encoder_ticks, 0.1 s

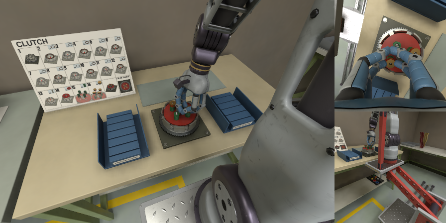R joints 11 7 137 16 45 -45, 600 -14 980, -9 21 -97, 93 37 0, 0, tips 19 -4 145, 18 5 146, -18 17 145, -18 -16 146. Torso joints 406. Base. Head -19 49. Camera 287 165 1374, 62 -21 -76, -32 -95 0
2176,2123,3605,2228,2560,1536,0,19,-4,145,18,5,146,-18,17,145,-18,-16,146,406,0,0,2048,1832,2607

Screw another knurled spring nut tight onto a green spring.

2190,2091,3643,2293,2483,1820,0,19,26,122,18,-39,107,-18,-29,113,-18,31,112,406,0,0,2048,1832,2607
